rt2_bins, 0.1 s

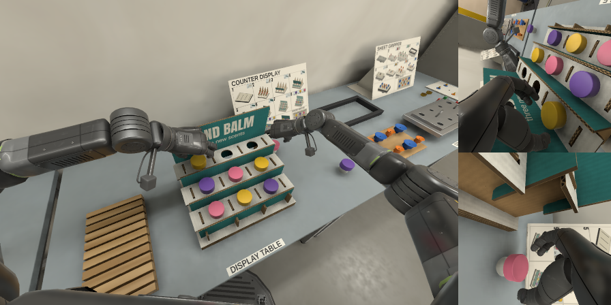R 632 -162 929, 47 -4 -88, 8 100 0, 66, tips 15 6 124, 24 87 125, 7 87 125, -10 40 66, -21 39 60. L 415 128 1062, 46 10 -88, -21 98 0, 56, tips 15 -11 124, 24 -83 125, 6 -83 125, -10 -41 66, -21 -40 60. Base. Head 4 49. Camera 71 6 1474, 66 4 -75, 7 -100 0

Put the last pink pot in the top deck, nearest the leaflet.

0 128 128 122 128 128 128 83 128 128 128 128 126 128 128 127 128 128 128 128 128 128 128 128 128 128 128 128 128 105 128 128 128 128 128 128 128 128 128 128 128 128 128 128 128 128 128 128 128 128
